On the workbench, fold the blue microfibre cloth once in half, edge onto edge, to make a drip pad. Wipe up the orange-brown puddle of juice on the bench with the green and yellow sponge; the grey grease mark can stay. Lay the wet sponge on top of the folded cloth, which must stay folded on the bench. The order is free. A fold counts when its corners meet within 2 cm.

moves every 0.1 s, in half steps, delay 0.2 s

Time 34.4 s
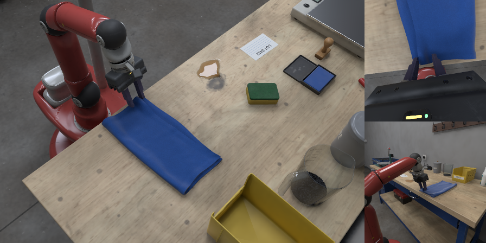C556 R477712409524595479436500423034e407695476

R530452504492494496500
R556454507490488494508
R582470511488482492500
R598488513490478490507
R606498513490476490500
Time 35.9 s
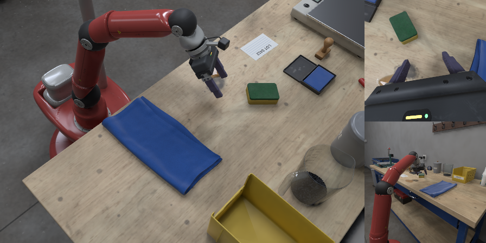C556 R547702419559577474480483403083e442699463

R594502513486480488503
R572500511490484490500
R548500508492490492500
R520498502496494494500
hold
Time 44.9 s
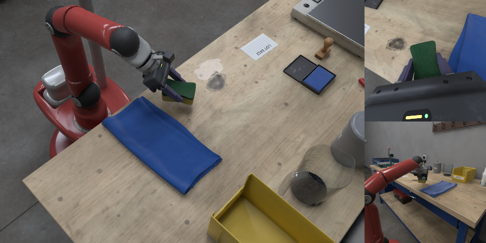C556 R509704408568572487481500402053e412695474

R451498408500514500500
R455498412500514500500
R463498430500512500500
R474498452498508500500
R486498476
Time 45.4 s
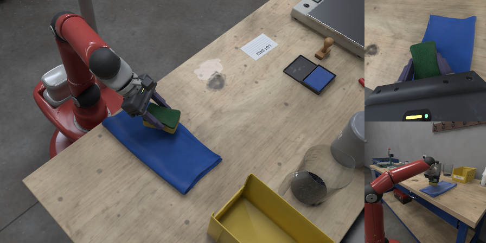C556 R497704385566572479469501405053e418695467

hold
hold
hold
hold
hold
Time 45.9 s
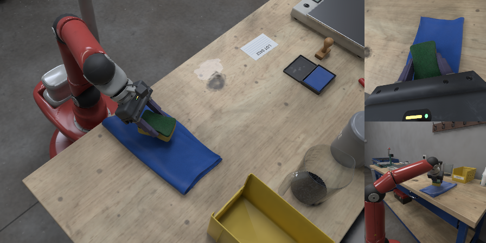C556 R496704382566572477467500405053e419695466

hold
R498498502
hold
hold
hold
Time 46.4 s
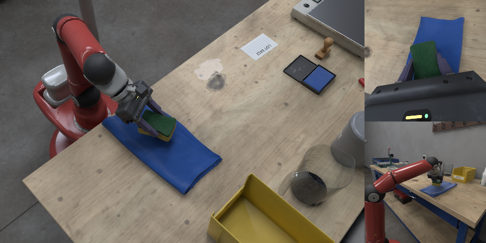C556 R496704382566572477467500405053e419695466

R498510500
R496520500
R496524500
R498524502
R498524502
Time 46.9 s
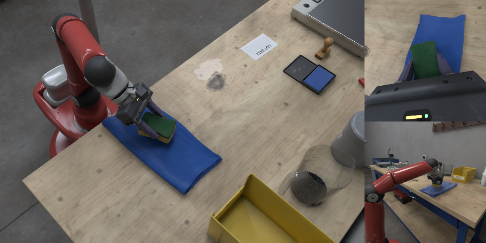C556 R496708382566572477467500405053e418695467

R496520500
R496512500
R498504500
hold
hold
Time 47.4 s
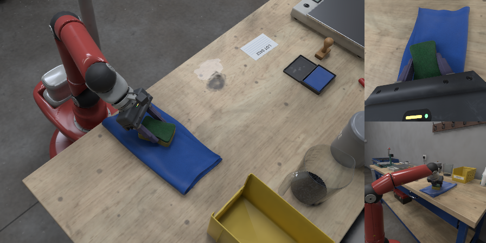C556 R496712382566572477467500405053e416695468

R498498500502500500531
hold
R498498500
hold
hold
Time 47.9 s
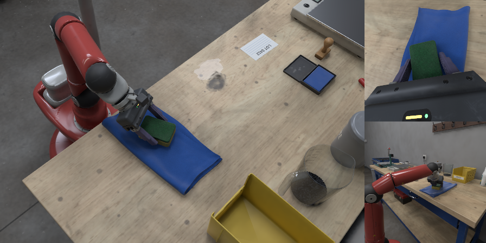C556 R496712382566572478467501405084e417695468

hold
R496496500498502500500
R492490502492504504500
R486484506484506510500
R482478506478510516500
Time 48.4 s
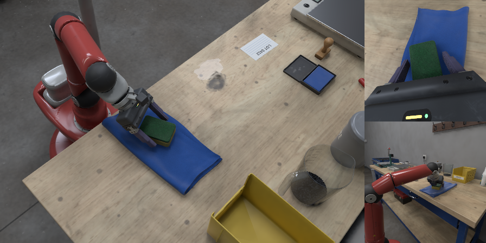C556 R495712382564572475466498406084e416695469

R478472508474514518503
R474466512472514520500
R470458520472512518508
R464448536480508512500
R456442554490504506510
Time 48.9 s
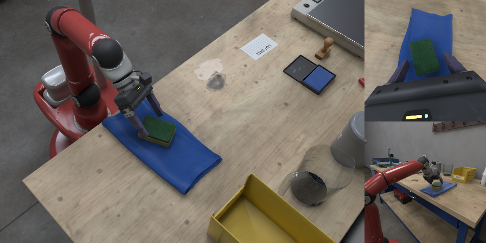C556 R490704385548573452459470414095e410695475

R453438564
R457440564500500500505
R466454550
R478470534502500498500
R490486516
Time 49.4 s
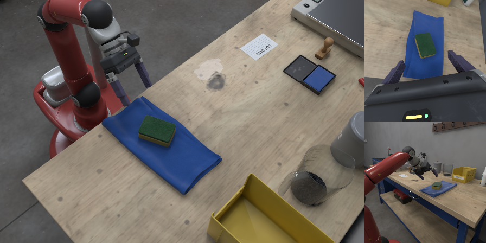C556 R479688401546572447458465416110e403696483

R496496504
hold
hold
hold
R498500498
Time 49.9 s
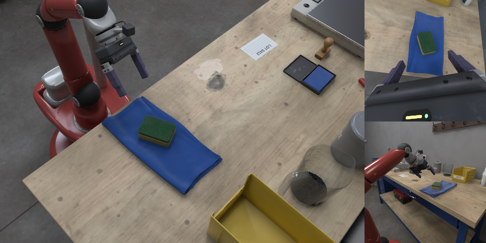C556 R478687403546572448458466416110e402696484

R498500496
hold
hold
hold
hold
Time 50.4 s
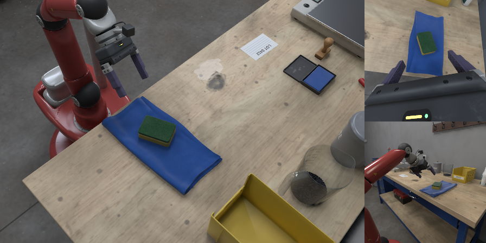C556 R478687402546572448458466416110e402696483

hold
hold
hold
hold
hold
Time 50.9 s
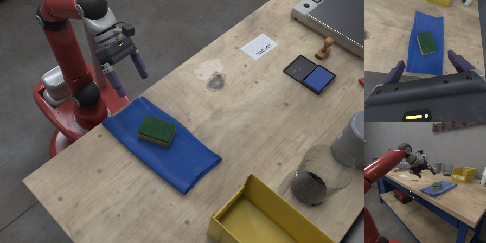C556 R478687402546572448458466416110e402696483

hold
hold
hold
hold
hold
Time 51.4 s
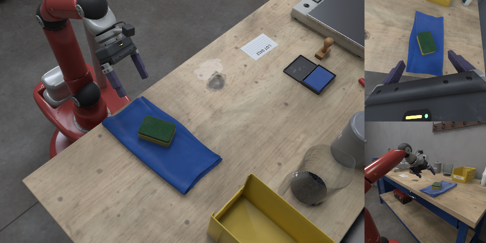C556 R478687402546572448458466416110e402696483

hold
hold
hold
hold
hold
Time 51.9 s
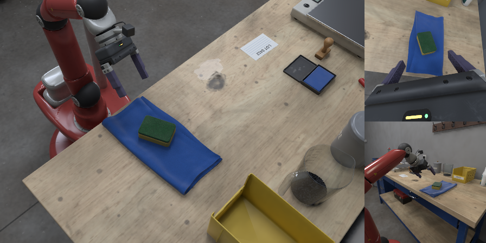C556 R478687402546572448458466416110e402696483

done
